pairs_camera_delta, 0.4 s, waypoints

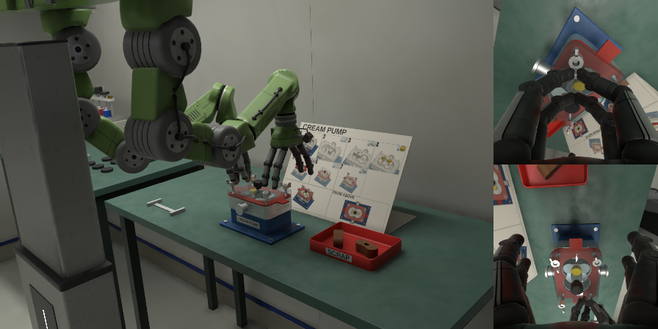R 117 33 1348, 7 96 28, -73 25 -64, 126, tips 18 -74 147, 18 74 146, -18 74 146, -18 -74 146. L -15 42 1466, 24 94 24, 23 -29 93, 0, tips 19 7 146, 18 -8 147, -18 -6 146, -18 4 146. Base. Camera 1465, -7 -96 -29

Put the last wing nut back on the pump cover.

R: position x=+0 y=+0 z=+0 thumb thumb_x=+0 thumb_y=+0 thumb_z=+0 index index_x=+0 index_y=+0 index_z=+0 middle middle_x=+0 middle_y=+0 middle_z=+0 ring ring_x=+0 ring_y=+0 ring_z=+0 | L: position x=-2 y=+7 z=-6 rotation rx=+1.0 ry=+13.6 rz=+4.2 thumb thumb_x=+0 thumb_y=-14 thumb_z=-7 index index_x=+0 index_y=+23 index_z=-12 middle middle_x=+0 middle_y=+19 middle_z=-10 ring ring_x=+0 ring_y=-20 ring_z=-11 | base forward=+0 left=+0 turn_left=+0.0
